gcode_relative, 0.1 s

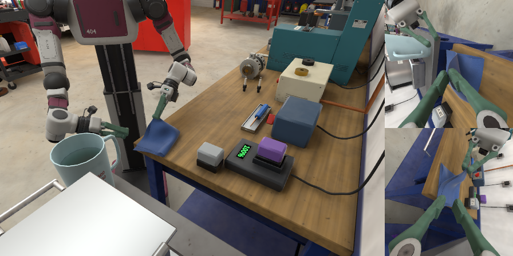R 439 40 947, -12 88 -45, 48 45 75, 16. L 376 169 964, 62 -50 -60, -66 7 -74, 2. Camera 1132 157 1453, -79 16 -59, 20 98 0

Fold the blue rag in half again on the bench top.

T2 G91 G1 X0.0 Y0.0 Z0.0 A0.0 B0.0 C0.0 S0.0
